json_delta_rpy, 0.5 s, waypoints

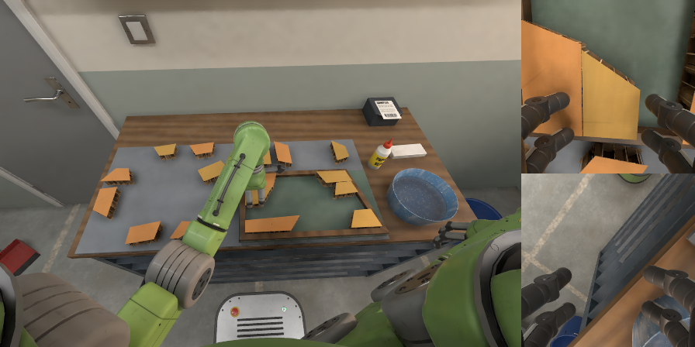R 229 -528 109, 0 0 -100, 75 66 0, 64, tips 18 -40 147, 18 40 147, -18 40 147, -18 -40 146. L 449 1 75, 0 0 -100, -100 -7 0, 67, tips 18 40 147, 18 -43 147, -18 -40 147, -18 40 147. Base. Head -3 56. Camera 103 -5 704, 56 -2 -83, -5 -100 0

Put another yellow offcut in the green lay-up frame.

{"right": {"position": {"x": -0.3, "y": 0.3, "z": 0.2}, "thumb": {"thumb_x": 0.0, "thumb_y": -0.1, "thumb_z": 0.0}, "index": {"index_x": 0.0, "index_y": -0.1, "index_z": 0.2}, "middle": {"middle_x": 0.0, "middle_y": -0.1, "middle_z": 0.2}, "ring": {"ring_x": 0.0, "ring_y": -0.1, "ring_z": -0.6}}, "left": {"position": {"x": 107.1, "y": 159.0, "z": 7.6}, "rotation": {"roll": 0.3, "pitch": 0.1, "yaw": 2.0}, "grip": 0.50, "thumb": {"thumb_x": 0.0, "thumb_y": -1.9, "thumb_z": 0.0}, "index": {"index_x": 0.0, "index_y": 3.4, "index_z": -0.2}, "middle": {"middle_x": 0.0, "middle_y": 1.5, "middle_z": 0.0}, "ring": {"ring_x": 0.0, "ring_y": -0.9, "ring_z": -0.2}}, "base": {"forward": 0.0, "left": 0.1, "turn_left": 0.0}}
